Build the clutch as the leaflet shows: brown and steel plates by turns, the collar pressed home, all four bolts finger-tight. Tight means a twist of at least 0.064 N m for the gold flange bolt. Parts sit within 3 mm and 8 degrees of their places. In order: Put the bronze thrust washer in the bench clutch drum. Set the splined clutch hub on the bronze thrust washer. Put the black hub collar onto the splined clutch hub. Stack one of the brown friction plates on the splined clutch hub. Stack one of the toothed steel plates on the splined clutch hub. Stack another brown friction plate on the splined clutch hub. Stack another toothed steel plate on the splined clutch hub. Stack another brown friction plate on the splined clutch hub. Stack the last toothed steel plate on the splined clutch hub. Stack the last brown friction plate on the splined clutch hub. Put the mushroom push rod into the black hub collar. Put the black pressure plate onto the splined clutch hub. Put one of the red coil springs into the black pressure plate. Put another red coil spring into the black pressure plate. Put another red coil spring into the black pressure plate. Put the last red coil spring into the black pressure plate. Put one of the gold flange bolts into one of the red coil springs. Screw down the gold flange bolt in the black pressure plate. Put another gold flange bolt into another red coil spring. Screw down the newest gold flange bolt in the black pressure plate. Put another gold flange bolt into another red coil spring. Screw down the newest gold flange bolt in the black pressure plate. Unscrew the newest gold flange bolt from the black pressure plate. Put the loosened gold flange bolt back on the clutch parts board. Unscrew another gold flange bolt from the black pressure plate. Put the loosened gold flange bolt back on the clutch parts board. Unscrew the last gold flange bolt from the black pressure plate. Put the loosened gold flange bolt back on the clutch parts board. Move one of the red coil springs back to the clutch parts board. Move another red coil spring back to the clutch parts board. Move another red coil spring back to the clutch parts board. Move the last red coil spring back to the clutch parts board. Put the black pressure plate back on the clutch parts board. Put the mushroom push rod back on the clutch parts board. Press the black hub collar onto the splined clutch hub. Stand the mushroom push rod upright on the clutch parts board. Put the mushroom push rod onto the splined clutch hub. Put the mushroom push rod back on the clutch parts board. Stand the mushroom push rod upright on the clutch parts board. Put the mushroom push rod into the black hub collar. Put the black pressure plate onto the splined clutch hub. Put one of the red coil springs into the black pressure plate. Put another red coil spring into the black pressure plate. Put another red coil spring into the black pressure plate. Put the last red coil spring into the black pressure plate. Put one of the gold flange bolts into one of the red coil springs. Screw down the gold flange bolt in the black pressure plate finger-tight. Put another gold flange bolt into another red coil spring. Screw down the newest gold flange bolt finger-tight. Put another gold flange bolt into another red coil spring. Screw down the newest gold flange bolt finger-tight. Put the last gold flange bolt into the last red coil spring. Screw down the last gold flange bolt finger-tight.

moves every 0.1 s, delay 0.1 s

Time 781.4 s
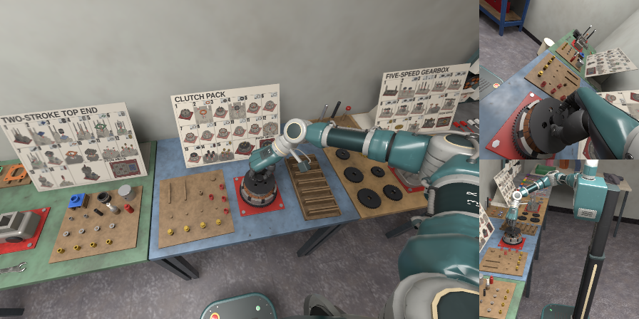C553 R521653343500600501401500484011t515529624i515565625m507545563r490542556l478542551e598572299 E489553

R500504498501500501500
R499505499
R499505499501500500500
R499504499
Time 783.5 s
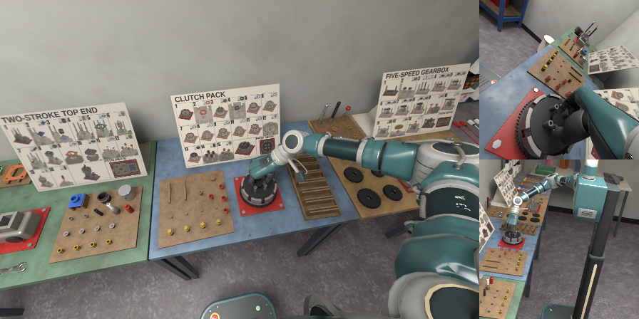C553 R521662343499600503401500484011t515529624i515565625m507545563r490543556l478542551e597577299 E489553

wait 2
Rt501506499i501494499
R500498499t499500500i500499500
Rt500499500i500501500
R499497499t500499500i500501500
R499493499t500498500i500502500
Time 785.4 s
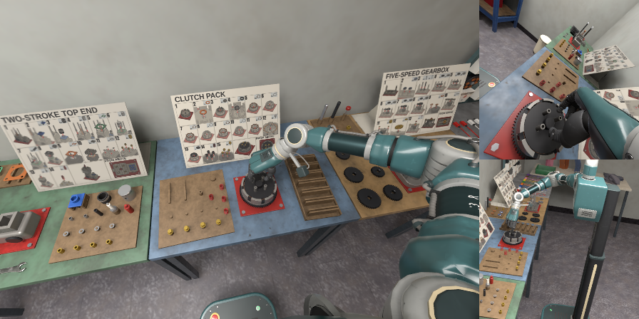C553 R520653343500600502400500497014t515526624i516567625m506543574r490541566l479539559e600572297 E489553

R486495499500529500500t500503499i500496499m500501500r500499500e503490500
R483500500500528501500t499497501i499502501m500501501e499496502
R481502500500528501500t500506499i500493499m500500499r500500499e498510499
R482504499500528501500t500498501i500502501m500499500r500501500e497524495
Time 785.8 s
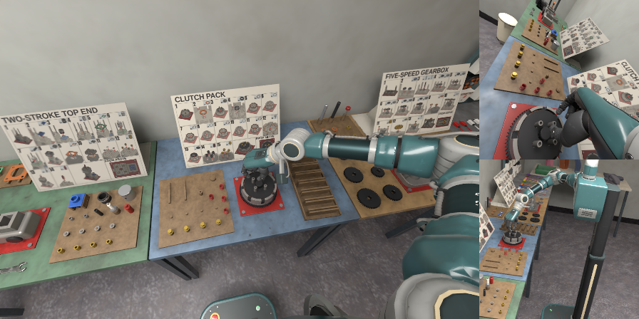C553 R514652344500600502408500538012t515527624i515565625m506544574r490540566l479539559e601572297 E489553

R482504500500529501500t500499501e493528496
R481504501500530500500m500500501
R480504503501531500500i499501500
R480505502501531501500
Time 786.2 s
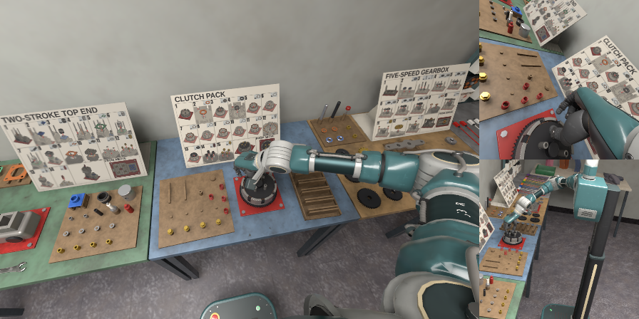C553 R506654345501600501432500574014t515526625i515568626m506543574r490541566l479539559e596584297 E489553

R481505502501531501500
R482505501500530500500
R481505501500530500500
R481506501500530500500e464523508
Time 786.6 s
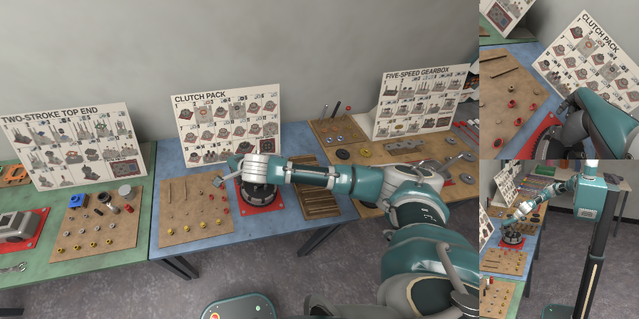C553 R498656346500600501471499596014t515526625i515567625m506543574r490541566l479539559e584596298 E489553

R481506501500530500500
R482506501500530499500
R482507500500530499500
R483508500500530500500e456518502
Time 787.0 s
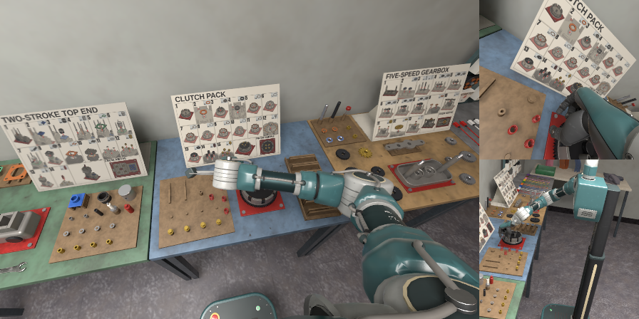C553 R490659347500600501515499599014t515526625i515567625m506543574r490541566l479539559e567606301 E489553

R485513500499530500500e458511503
R489514500500526500500e464508502
R494508499500515500500
hold
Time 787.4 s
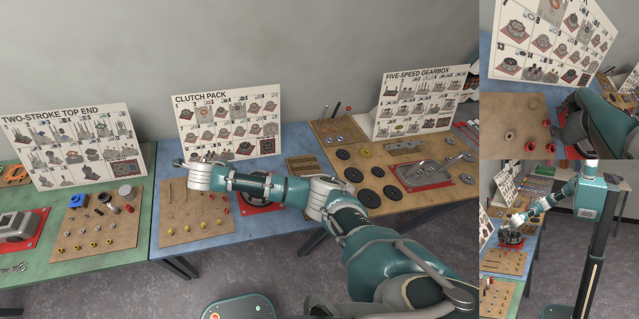C553 R486664347500600500549500587014t515526625i515567625m506543574r490541566l479539559e554610301 E489553

hold
hold
R499513501
R499526502
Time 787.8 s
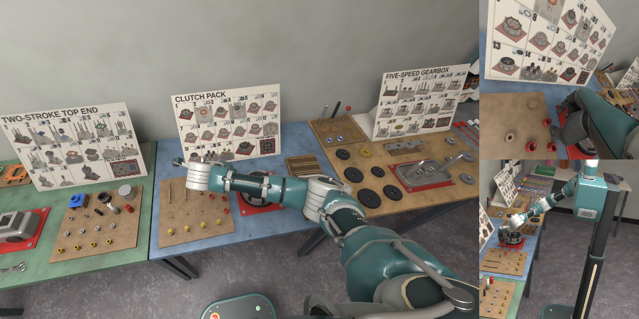C553 R486666348500600500549500587014t515526625i515567625m506543574r490541566l479539559e553611301 E489553

R500526501500500499500
R500517500
R500509499
hold
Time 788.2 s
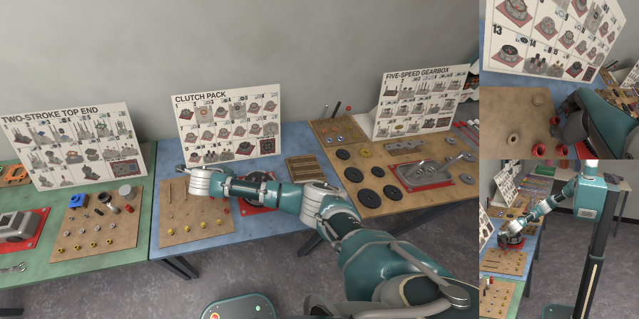C553 R487675348500600500549500587014t515526625i515567625m506543574r490541566l479539559e552613299 E489553

hold
R499499499
Rt500504500i500497500
Rt500506500i500494500
Rt500506500
Rt500506500i501494500
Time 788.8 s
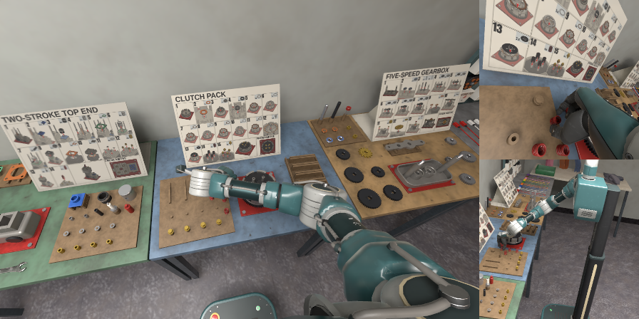C553 R486675348500600500549500587010t515529625i515565626m506543574r490541566l479539559e552613299 E489553

Rt500505500i501494500
Rt500502499i500498499
Rt501506498i501494498m500500498r500500498l500501499
Ri501495498m500500497r500500497l500500498
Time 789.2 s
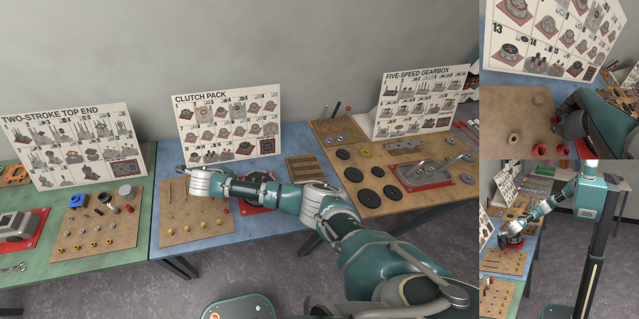C553 R486675348500600500549500587005t515532625i516561626m506543575r490541566l479539559e551613299 E489553

R499498499t500507498i501494498m500500497r500500497l500500497
R500489499m500500497r500500497l500500498
R502478498e506492506
R510467497500501500500i501494499m500500497r500501498l500501498e515489508
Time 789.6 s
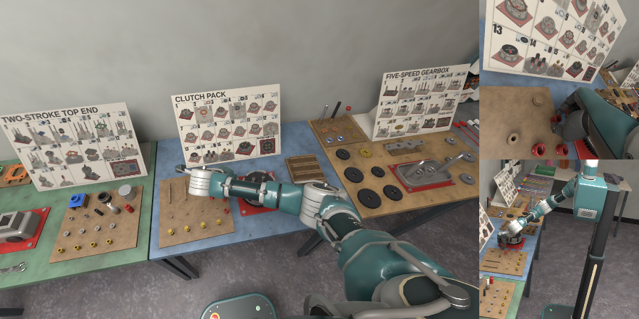C553 R487673348500600500549500587004t515533624i516560625m507544571r490541563l479539556e552613299 E489553

R520461495500502500500e524489506
R531463493500502500500e532489502
R539467492500503500500e537488498
R544473491500504500500e541488494
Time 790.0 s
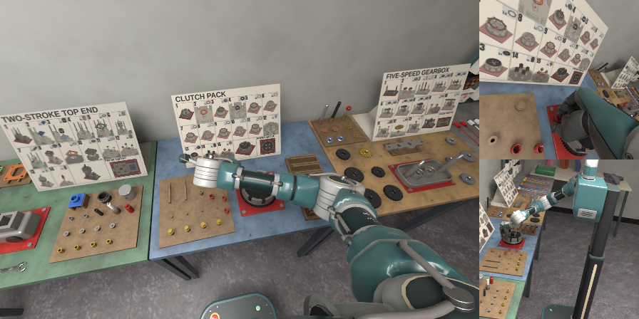C553 R495658347500600500551500586004t515533624i516561626m507544568r490541561l478540555e562608301 E489553

R546479490500504500500e542487491
R548487490500504499500
R547496490500503499500
R538507491499503500500
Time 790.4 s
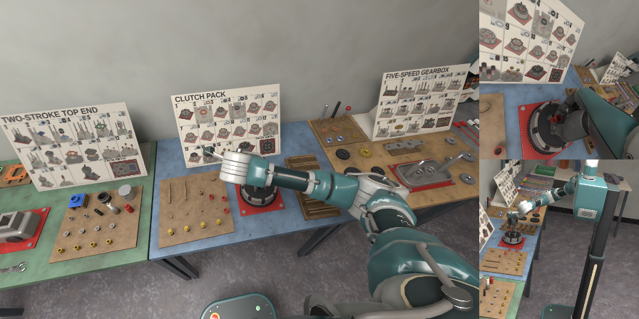C553 R515648343500600501556499583004t515533624i516561626m507544568r490542561l478540554e580603297 E489553

R527513494t502506499m500500499r500500499
R514510497500501499500
R504504498
hold
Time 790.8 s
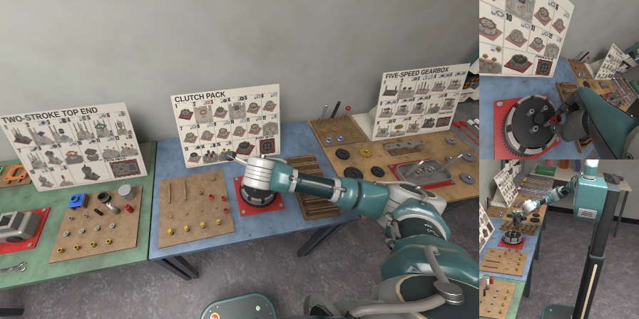C553 R527652340500600500558500581004t516533625i516561626m507544568r490541560l478540554e590601290 E489553

hold
hold
R499502499501500500500
R498504498502500499500
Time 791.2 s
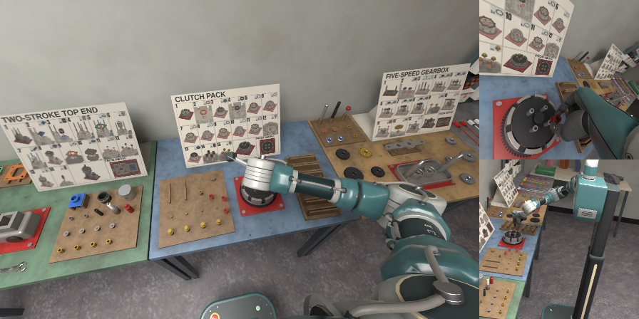C553 R527653340500600501558499581004t516533625i516561626m507544568r490541560l478540554e590601290 E489553

R497504498503500498500
R497504498503500499500
R499505498
R500505498
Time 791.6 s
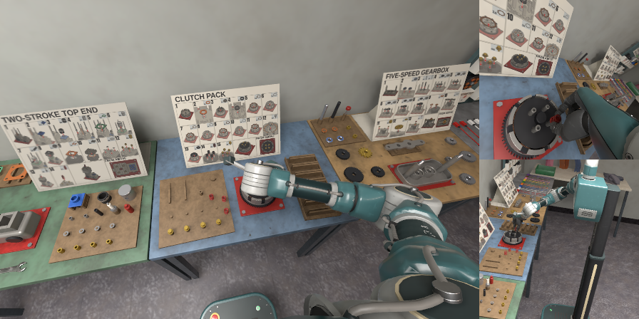C553 R527655340502600504558496581004t516533625i516561626m507544568r490541560l478540554e589602290 E489553

R500504499
R499504499
R498505499
R499505499
